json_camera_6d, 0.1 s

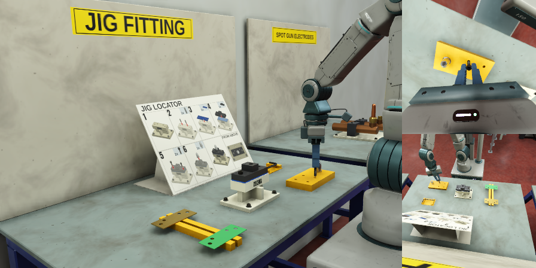R 355 88 1132, 4 98 18, -29 18 -94, 12. Camera 376, -4 -98 -18
{"arm": {"position": [0.355, 0.088, 1.132], "rotation": [0.957, 0.009, -0.290, -0.287, 0.184, -0.940], "gripper": 0.012}}

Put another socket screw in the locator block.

{"arm": {"position": [0.350, 0.060, 1.125], "rotation": [0.973, -0.002, -0.233, -0.228, 0.185, -0.956], "gripper": 0.000}}
